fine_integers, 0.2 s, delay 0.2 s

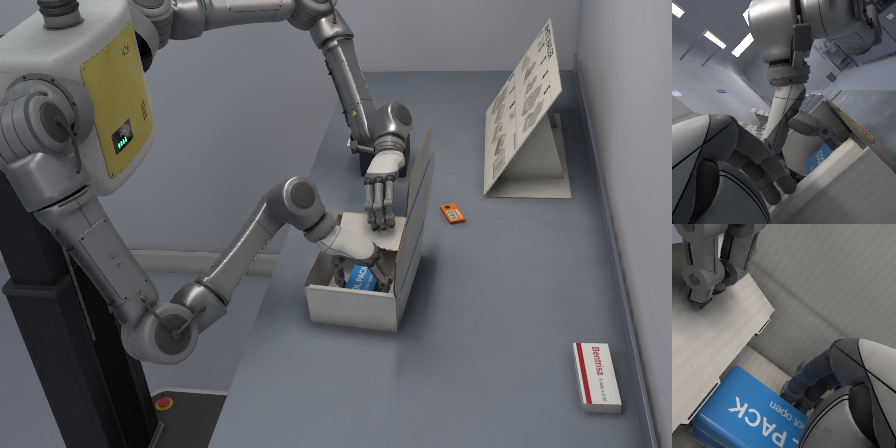R 541 -24 19, 2 -1 -100, 99 -10 3, 53, tips 13 15 134, 25 84 135, 7 84 135, -11 85 131. L 565 112 81, 12 -49 -86, 10 87 -48, 39, tips 14 -23 134, 25 -79 135, 6 -79 135, -11 -79 131. Base. Camera 771 -1215 988, -18 81 -56, 98 17 -8
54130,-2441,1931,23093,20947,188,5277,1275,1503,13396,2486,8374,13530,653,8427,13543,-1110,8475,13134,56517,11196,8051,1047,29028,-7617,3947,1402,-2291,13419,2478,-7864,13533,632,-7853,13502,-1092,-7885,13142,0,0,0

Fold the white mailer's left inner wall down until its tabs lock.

54111,-2397,1478,23078,20906,225,3790,1275,3701,13095,2447,7292,13428,670,7804,13417,-1109,8251,13135,57025,10739,6794,783,27268,-4346,3862,1384,-2381,13415,2488,-7853,13497,634,-7773,13500,-1094,-7881,13144,0,-7,-1
